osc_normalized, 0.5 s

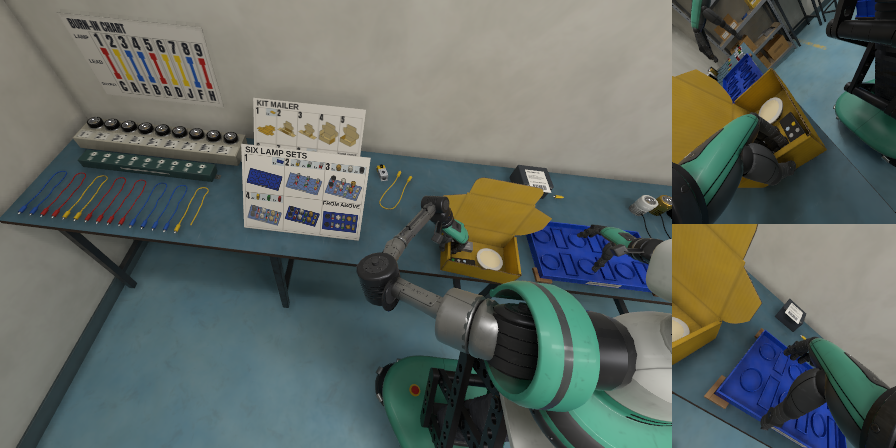R 417 -232 963, 8 1 -100, 100 5 8, 96, tips 15 -10 124, 21 103 125, 4 103 125, -13 104 121, -28 102 103. L 434 163 854, 0 0 -100, 12 99 0, 11, tips 15 -32 125, 21 -58 126, 4 -58 126, -12 -60 122, -27 -66 110. Base. Camera -142 527 1746, 58 2 -82, 10 -99 5

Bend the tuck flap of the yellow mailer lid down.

[0.000, 0.000, 0.000, 0.000, 0.000, 0.000, -1.00, 0.000, 0.000, 0.000, 0.000, 0.000, 0.000, 0.000, 0.000, 0.000, 0.000, 0.000, 0.000, 0.000, 0.000, 0.000, 0.000, 0.000, 0.000, 0.000, 0.000, 0.000, 1.00, 0.012, -0.139, -0.054, -0.003, 0.068, -0.029, 0.006, 0.039, -0.016, 0.000, 0.051, 0.001, 0.000, 0.076, 0.000, 0.000, 0.000, 0.000]
